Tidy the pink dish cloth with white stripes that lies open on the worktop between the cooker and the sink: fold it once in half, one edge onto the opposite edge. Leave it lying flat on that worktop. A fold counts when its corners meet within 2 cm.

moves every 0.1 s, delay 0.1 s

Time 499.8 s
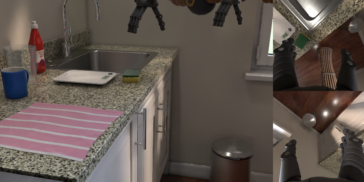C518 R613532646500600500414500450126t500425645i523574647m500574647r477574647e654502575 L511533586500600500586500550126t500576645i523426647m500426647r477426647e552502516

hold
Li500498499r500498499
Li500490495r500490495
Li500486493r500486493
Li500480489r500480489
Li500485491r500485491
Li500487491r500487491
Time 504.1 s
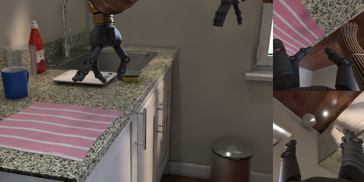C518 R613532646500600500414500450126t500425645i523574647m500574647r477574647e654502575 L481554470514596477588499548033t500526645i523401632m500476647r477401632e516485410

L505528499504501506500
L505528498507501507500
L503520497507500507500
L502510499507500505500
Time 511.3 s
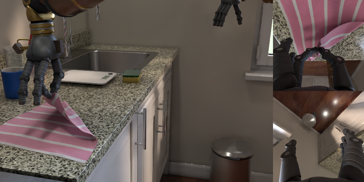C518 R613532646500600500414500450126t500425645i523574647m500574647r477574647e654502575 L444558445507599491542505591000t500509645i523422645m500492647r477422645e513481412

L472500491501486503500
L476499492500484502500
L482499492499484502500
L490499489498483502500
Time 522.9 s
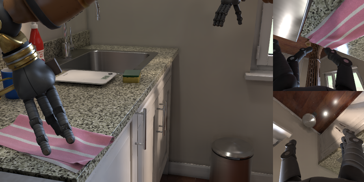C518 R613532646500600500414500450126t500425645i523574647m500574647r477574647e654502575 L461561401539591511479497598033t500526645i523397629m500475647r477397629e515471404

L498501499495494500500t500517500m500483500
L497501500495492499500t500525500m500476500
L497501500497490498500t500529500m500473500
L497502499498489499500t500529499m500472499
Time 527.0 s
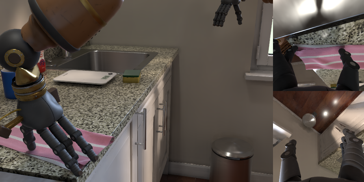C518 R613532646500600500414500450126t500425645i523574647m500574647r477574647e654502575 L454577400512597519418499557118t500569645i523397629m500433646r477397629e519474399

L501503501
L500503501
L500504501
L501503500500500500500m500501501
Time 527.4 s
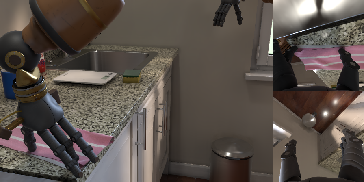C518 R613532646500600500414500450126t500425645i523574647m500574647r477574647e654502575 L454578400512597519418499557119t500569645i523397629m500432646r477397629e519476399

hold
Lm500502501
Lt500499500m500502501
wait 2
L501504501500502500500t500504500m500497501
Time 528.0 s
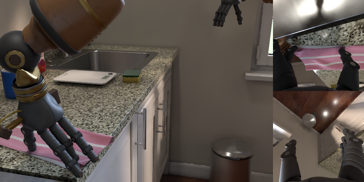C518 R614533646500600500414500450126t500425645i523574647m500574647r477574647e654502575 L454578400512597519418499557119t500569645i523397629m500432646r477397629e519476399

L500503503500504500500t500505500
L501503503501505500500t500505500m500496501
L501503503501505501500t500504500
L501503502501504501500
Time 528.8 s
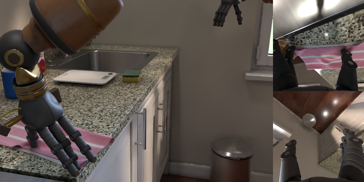C518 R613533646500600500414500450126t500425645i523574647m500574647r477574647e654502575 L454578402514597518423499564126t500575645i523397629m500426647r477397629e519477400

L500503499500499500500t500484504m500524506
L499503497500496500500i500506505m500522505r500506505
L497505495501492501500t500491502i500506505m500516503r500506505
L496506494501490501500t500497500i500506505m500508501r500506505
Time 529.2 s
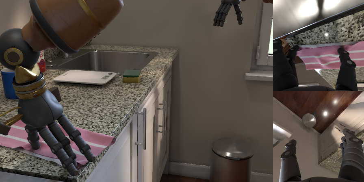C518 R614532646500600500414500450126t500425645i523574647m500574647r477574647e654502575 L454577402514597517422500562110t500565648i523403634m500437650r477403634e519477400

L496506494501491501500t500501499i500507505m500503500r500507505
L496505494501492501500t500503498i500504503m500500499r500504503
L497505495500494501500i500501500m500499499r500501500
L499504498500497501500i500498498m500499499r500498498
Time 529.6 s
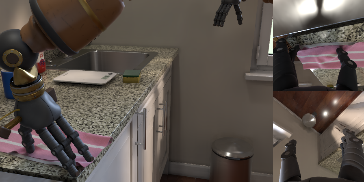C518 R614533646500600500414500450126t500425645i523574647m500574647r477574647e654502575 L453577400511597520414500551108t500563648i523410639m500438649r477410639e519478400

Lt500501499i500496497r500496497
Lt500500499i500492494m500499499r500492494
Li500491493r500491493
Li500492494r500492494
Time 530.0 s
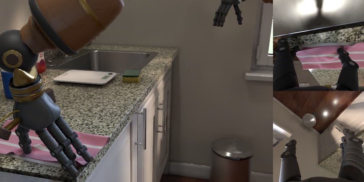C518 R614532646500600500414500450126t500425645i523574647m500574647r477574647e654502575 L453578399510598519413500549110t500565646i523409639m500437648r477409639e519477400

L500500500500500500500i500493495
Lr500494495
hold
L500500499i500497497
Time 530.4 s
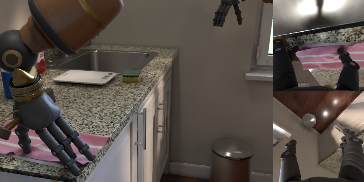C518 R613532646500600500414500450126t500425645i523574647m500574647r477574647e654502575 L452578400511598519413500549111t500565646i523403634m500436647r477402633e519477400

hold
hold
hold
L500501500i500498498r500496497
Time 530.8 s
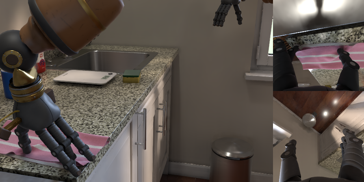C518 R613532646500600500414500450126t500425645i523574647m500574647r477574647e654502575 L452578399510598519413500549111t500565646i523404635m500436647r477402633e519477400

L500502499t500504500m500496500
L501503499501500500500t500508500m500492500
Lt500509499i500496497m500491499r500497497
Lt500508499m500493499r500498498
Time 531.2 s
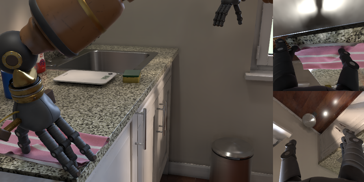C518 R613532646500600500414500450126t500425645i523574647m500574647r477574647e654502575 L452578399510597520413499549119t500568646i523406636m500432647r477399631e520479400

L500503500t500506499i500495496
Lt500505499i500496496m500498500
Li500496496
Li500496496
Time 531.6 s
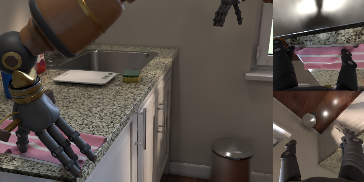C518 R613532646500600500414500450126t500425645i523574647m500574647r477574647e654502575 L452578399511597520413500549126t500577644i523402633m500424646r477397629e520479400

L501503499i500496496m500501501
Lt500499500
L500503499m500502501
L500504499
Lt500499501m500503501
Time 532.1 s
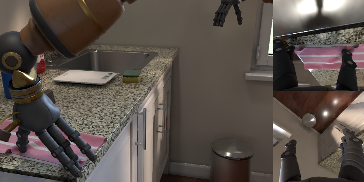C518 R614532646500600500414500450126t500425645i523574647m500574647r477574647e654502575 L452578399511597520413500549126t500578644i523402633m500424646r477397629e520480400

L500501499t500498501i500496496
L500497499m500503501
L496492500499500502500t500497501m500503501
L486486504496499503500t500499500
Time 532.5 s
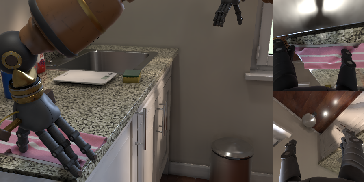C518 R613533646500600500414500450126t500425645i523574647m500574647r477574647e654502575 L453578399511597520413500549126t500577644i523402634m500425647r477397629e519478400

L480486507494499504500i500496496m500500499
L479492508494499504500
L480497507495499504500
L480500505495499504500m500499500
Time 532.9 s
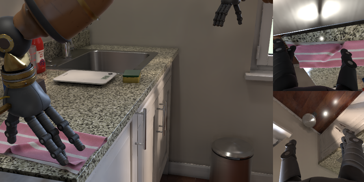C518 R613532645500600500414500450126t500425645i523574647m500574647r477574647e654502575 L446573401506599513412499548126t500575645i523403634m500427647r477397629e517475402

L479500505494500504500i500496497
L485500505495500503500
L493500503
L499500500i500496496
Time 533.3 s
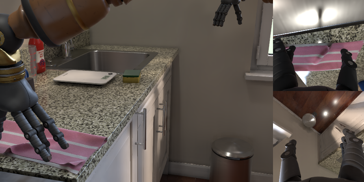C518 R613532645500600500414500450126t500425645i523574647m500574647r477574647e654502575 L437573403501600506412498547126t500575645i523402634m500426646r477397629e516483408

hold
Li500496497
hold
L500500500t500495500i500497497m500504500
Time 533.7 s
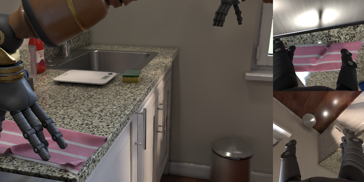C518 R613532645500600500414500450126t500425645i523574647m500574647r477574647e654502575 L436573404500600504412498547126t500575645i523401632m500426647r477397629e516483409

L501502502498500500500m500505500
L502505503497500501500t500495500
L502507502t500499500m500501500
L501507500t500495502i500502502m500508503r500502502
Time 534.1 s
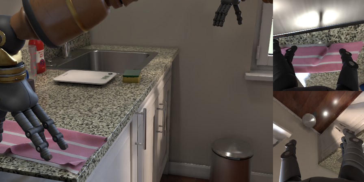C518 R613533646500600500414500450126t500425645i523574647m500574647r477574647e654502575 L437574404499600502412499547122t500571645i523398629m500431647r477397629e516483408

L500507500t500499501i500499500m500503501r500500501
L500505500t500494502i500503502m500511502r500503503
Lt500489502i500506505m500517502r500505504
Lt500487502i500508506m500520502r500508507
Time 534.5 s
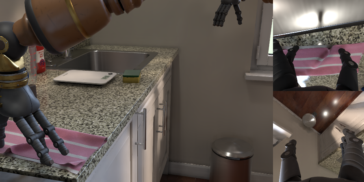C518 R613532645500600500414500450126t500425645i523574647m500574647r477574647e654502575 L437577404499600502412498547114t500568646i523398630m500437649r477398630e516486410

L500500500t500502499i500495496m500496499r500498498
Lt500508497i500494495m500484496
Lt500509497m500479495r500494495
Lm500488496
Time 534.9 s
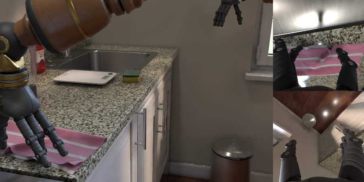C518 R613532645500600500414500450126t500425645i523574647m500574647r477574647e654502575 L437577404499600502412499547105t500564647i523403634m500441649r477401632e516486410

Lt500502499i500496496m500497499
L501500500t500502500m500502501
L501501500t500501500
L500502500
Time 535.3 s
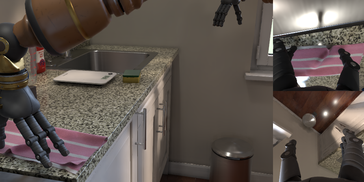C518 R613532645500600500414500450126t500425645i523574647m500574647r477574647e654502575 L437578404499600502412499547120t500568645i523402633m500430646r477397629e516486410

L500503499
L500504499
L500504500i500496497m500502500
hold
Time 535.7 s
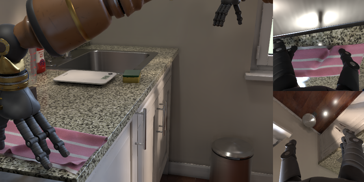C518 R613532646500600500414500450126t500425645i523574647m500574647r477574647e654502575 L437578404500600502412499547120t500569645i523403634m500431646r477397629e516488412

L500504500m500503501
Li500496496
Lm500504501
Li500496497m500504501
L499504500t500507500m500497502
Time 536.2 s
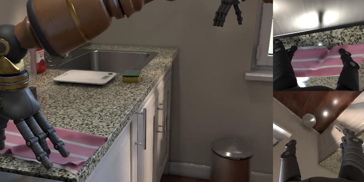C518 R614533646500600500414500450126t500425645i523574647m500574647r477574647e654502575 L437578404500600501412499547120t500569645i523401632m500431646r477397629e516488412

L497504499500498500500t500508500m500496502
L496504499500496500500t500508499i500499499m500496501
L496504499500496501500t500505499m500498501
L497505499500497501500
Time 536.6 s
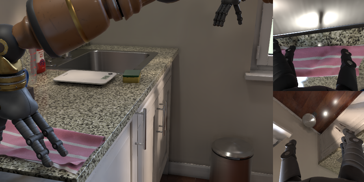C518 R614532646500600500414500450126t500425645i523574647m500574647r477574647e654502575 L436578404500600501411499545126t500576645i523397629m500426647r477397629e515489416

L498505499501497500500t500501500m500500501
Lt500499500
Lt500498500m500502500
L499501499500500501500t500498500m500504500
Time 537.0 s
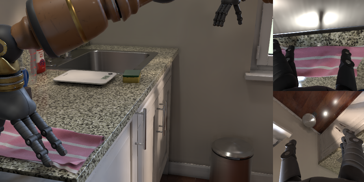C518 R614533646500600500414500450126t500425645i523574647m500574647r477574647e654502575 L435578404500600502409499541126t500579644i523398629m500423647r477397629e513489421

L499497499t500497501m500504501
L500490499m500504501
L500484499
L501485500m500500499
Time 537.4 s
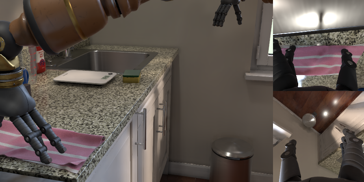C518 R613532645500600500414500450126t500425645i523574647m500574647r477574647e654502575 L435576404499600501409499541126t500576645i523398629m500427647r477397629e515488415

Lm500499499
hold
hold
Lm500499500
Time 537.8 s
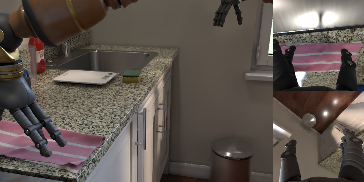C518 R613532646500600500414500450126t500425645i523574647m500574647r477574647e654502575 L435573404499600501409499541126t500576645i523398629m500427646r477397629e515484410

hold
hold
hold
hold
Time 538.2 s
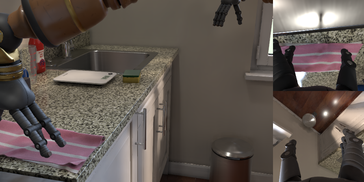C518 R613532645500600500414500450126t500425645i523574647m500574647r477574647e654502575 L435573404499600502409499541126t500576645i523398629m500426646r477397629e515484411

hold
L511498495501502497500
L521496491502505493500
L527494489503507491500
L530493489504507490500
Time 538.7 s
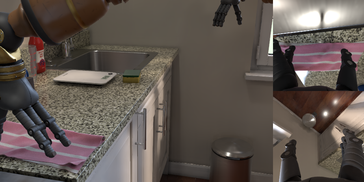C518 R613533646500600500414500450126t500425645i523574647m500574647r477574647e654502575 L439572402504600503411503545126t500576645i523398629m500426646r477397629e516481407

L530494489503506490500
L528494490503506491500
L524495492503506492500
L520496494503504493500
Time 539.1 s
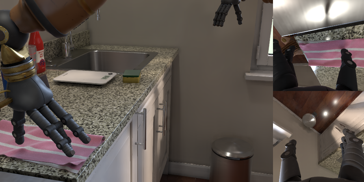C518 R613532645500600500414500450126t500425645i523574647m500574647r477574647e654502575 L452570397518598506416512554126t500576645i523398629m500426646r477397629e516471402

L512497496502502496500
L505498498501501498500
hold
hold
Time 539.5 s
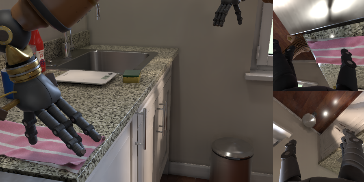C518 R613532646500600500414500450126t500425645i523574647m500574647r477574647e654502575 L458569396525596508420516557126t500576645i523398629m500426646r477397629e515467402

L496498499502500500500
L495499500504499500500
L498504503505497499500
L497506506505495501500
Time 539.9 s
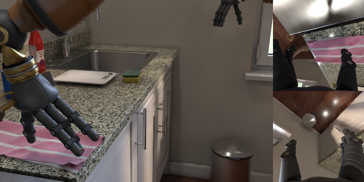C518 R613533646500600500414500450126t500425645i523574647m500574647r477574647e654502575 L456568396525596512419514557126t500576645i523398629m500426646r477397629e517472402

L494506508506494504500
L493505508507493506500
L492504508507493506500
L493501505505496507500
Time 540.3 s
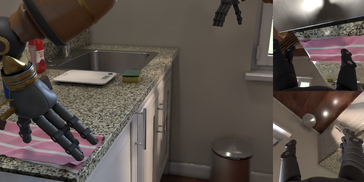C518 R613533646500600500414500450126t500425645i523574647m500574647r477574647e654502575 L454571399519595523414505551126t500576645i523398629m500426646r477397629e518477401

L496502504503497507500
L499505502501497505500
L500508501500498502500
L500509501
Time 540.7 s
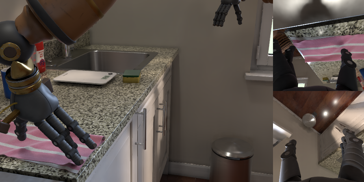C518 R613532645500600500414500450126t500425645i523574647m500574647r477574647e654502575 L452572401510595528412495546126t500576645i523398629m500426646r477397629e518471399

L500509500
L500507499
L501505500
L501503500
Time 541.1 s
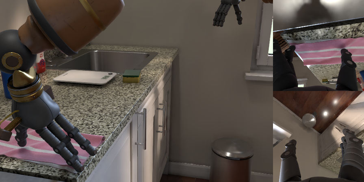C518 R613532645500600500414500450126t500425645i523574647m500574647r477574647e654502575 L452576402509596528411495545126t500576645i523398629m500426646r477397629e520478400

hold
hold
hold
hold
hold
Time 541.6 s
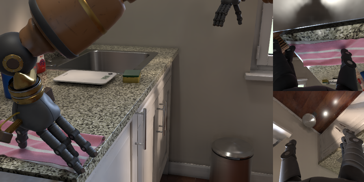C518 R613532646500600500414500450126t500425645i523574647m500574647r477574647e654502575 L452577402509596528411495545126t500576645i523398629m500426646r477397629e520479400

L500496500
L500491500
R500499500 L499483500502500498500
L500475500504501495500
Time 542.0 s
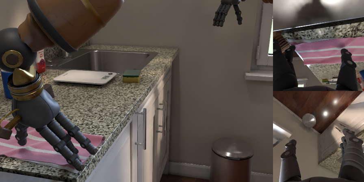C518 R613532645500600500414500450126t500425645i523574647m500574647r477574647e654502575 L452574402509595528411495545126t500576645i523398629m500426646r477397629e519475399

L501468499503501492500
L504466498501501489500
L506470498498503488500
L508477497493503488500
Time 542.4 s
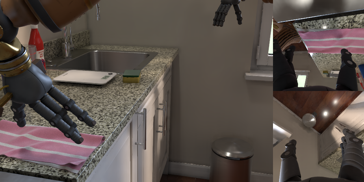C518 R613532646500600500414500450126t500425645i523574647m500574647r477574647e654502575 L453562401520593531411503546126t500576645i523398629m500426646r477397629e516472402

L508483497489503489500
L508487498487503491500
L509488497488503491500
L511487495491503490500
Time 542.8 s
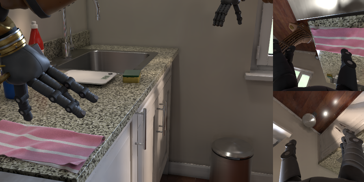C518 R613532646500600500414500450126t500425645i523574647m500574647r477574647e654502575 L456554400536592517416524548126t500576645i523398629m500426646r477397629e514471405

L512489495497501492500
L512490494503500495500
L510493494506499497500
L508495496506499498500
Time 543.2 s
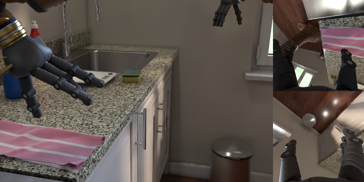C518 R613532646500600500414500450126t500425645i523574647m500574647r477574647e654502575 L461549397547588511420537548126t500576645i523398629m500426646r477397629e513469406

L505497499504499499500
hold
hold
hold
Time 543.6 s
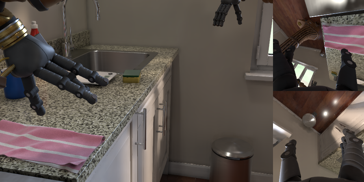C518 R613532646500600500414500450126t500425645i523574647m500574647r477574647e654502575 L463548397548586517420535549126t500576645i523398629m500426646r477397629e514468405

hold
hold
L496510501497501503500
L491520504495501506500
L489526506497500509500
